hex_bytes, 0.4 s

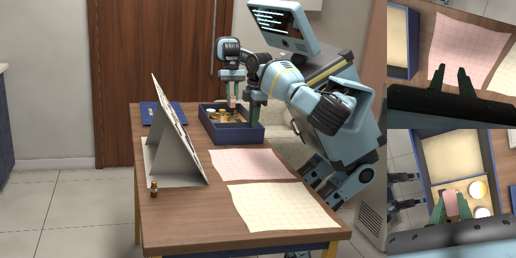R 189 459 1623, 6 94 -34, -98 0 -18, 25. L 232 448 1293, 0 100 0, 17 0 -98, 28. Base. Camera 589, 1 35 94, 100 -4 0

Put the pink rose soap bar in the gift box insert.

7EF6818DF800800800FFF800800800800800800BF1800800800
